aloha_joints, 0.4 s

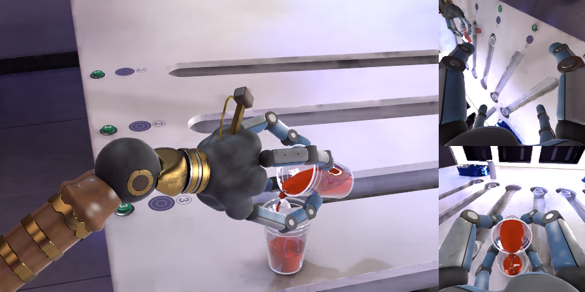R joints 58 35 -65 103 30 -43 140, 892 -278 158, 92 25 -31, -3 -74 -67, 62, tips 0 -40 178, 40 -1 178, 0 42 179, -42 1 178. L joints 59 67 -48 95 92 -101 11, 725 370 345, 26 -56 -79, -88 20 -43, 195, tips 0 110 179, 110 0 179, 0 -110 179, -110 0 179. Torso joints 405. Camera 586 -1106 719, 18 84 -51, 97 -22 -2
[1.031, 1.174, -0.834, 1.658, 1.603, -1.768, 0.184, 1.00, 0.000, 0.110, 0.179, 0.110, 0.000, 0.179, 0.000, -0.110, 0.179, -0.110, 0.000, 0.179, 1.017, 0.602, -1.134, 1.806, 0.518, -0.753, 2.441, 0.32, 0.000, -0.040, 0.178, 0.040, -0.001, 0.178, 0.000, 0.042, 0.179, -0.042, 0.001, 0.178, 0.405]

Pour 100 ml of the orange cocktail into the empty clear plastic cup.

[1.031, 1.174, -0.834, 1.658, 1.603, -1.768, 0.184, 1.00, 0.000, 0.110, 0.179, 0.110, 0.000, 0.179, 0.000, -0.110, 0.179, -0.110, 0.000, 0.179, 1.017, 0.602, -1.134, 1.806, 0.518, -0.752, 2.440, 0.24, 0.000, -0.030, 0.174, 0.026, 0.000, 0.173, -0.001, 0.026, 0.173, -0.025, 0.000, 0.173, 0.405]
